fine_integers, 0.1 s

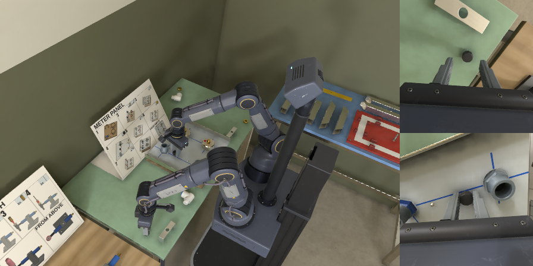R 444 44 74, 0 0 -100, 97 -23 0, 23. L 333 429 63, 1 0 -100, -38 93 0, 48. Base. Camera -79 997 1296, 28 -65 -70, -87 -48 10
44354,4377,7449,-24585,-19549,-66,2324,33327,42851,6278,-6063,30772,-21,4787,0,0,0

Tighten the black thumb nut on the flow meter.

44278,4336,7582,-28767,-12652,-46,28,33322,42838,6280,-6063,30770,-20,4787,0,2,4
